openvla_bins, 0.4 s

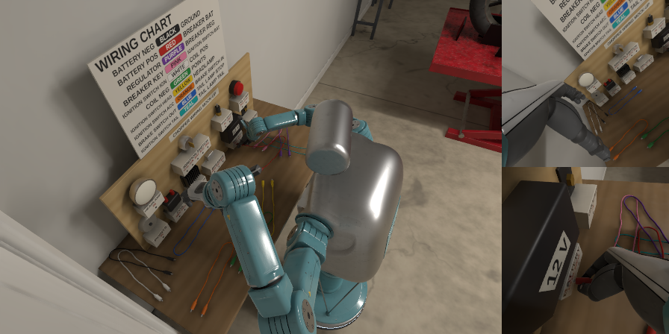R -58 -108 1461, -68 52 52, 50 -18 84, 0, tips 13 42 122, 17 54 124, 7 45 63. L -106 109 748, 7 62 78, 87 35 -35, 96, tips 15 12 123, 21 -106 124, 4 -106 125. Base. Camera 1927, -6 -62 -78

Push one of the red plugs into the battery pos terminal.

129 128 128 128 128 128 0 128 128 128 128 128 128 128 128 128 128 128 128 128 128 128 255 128 128 128 128 128 128 128 128 128 128 128 128
